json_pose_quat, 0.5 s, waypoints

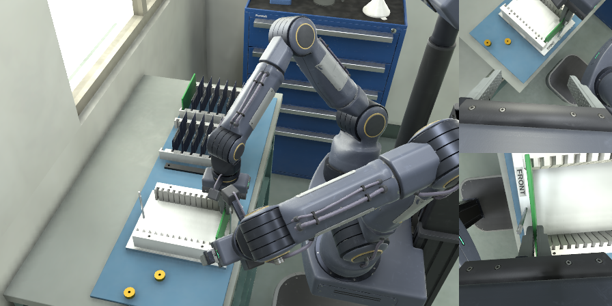R 381 105 93, 0 0 -100, 100 -1 0, 4. L 310 352 271, 33 -42 -85, -79 -61 0, 110. Base. Camera 197 908 1058, 16 -72 -68, -98 -22 0
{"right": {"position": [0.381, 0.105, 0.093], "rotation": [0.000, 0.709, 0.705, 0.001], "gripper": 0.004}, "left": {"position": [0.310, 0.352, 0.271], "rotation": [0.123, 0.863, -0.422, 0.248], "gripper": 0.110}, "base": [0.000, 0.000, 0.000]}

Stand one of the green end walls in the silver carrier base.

{"right": {"position": [0.381, 0.106, 0.093], "gripper": 0.019}, "left": {"rotation": [0.122, 0.863, -0.422, 0.248]}}
